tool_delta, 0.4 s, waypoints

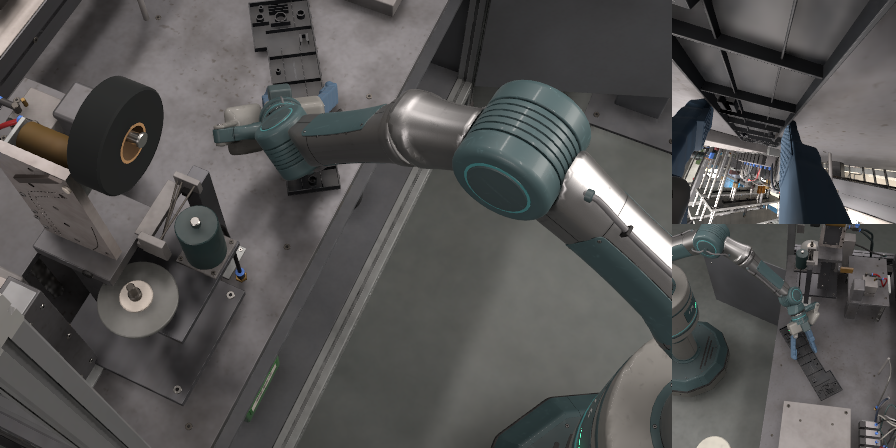R -131 1146 793, -18 65 74, -98 -8 -17, 79. Camera 1968, -3 89 45, 100 3 0

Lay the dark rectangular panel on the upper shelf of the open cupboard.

R481495476499499500491
